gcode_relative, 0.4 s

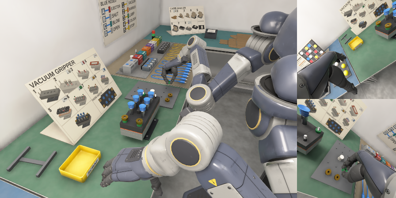R 453 -272 918, 0 0 -100, 100 1 0, 4, tips 15 34 124, 24 52 125, 6 55 125, -10 41 60, -21 40 55. L 335 356 999, 0 0 -100, -100 0 0, 96, tips 15 12 123, 21 -106 124, 4 -106 125, -13 -107 122, -28 -104 102. Base. Camera 210 572 1411, 32 -75 -57, -92 -40 0

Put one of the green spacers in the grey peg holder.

T1 G91 G1 X-1.8 Y-29.2 Z-30.1 A-0.4 B-0.1 C1.2 S0.0
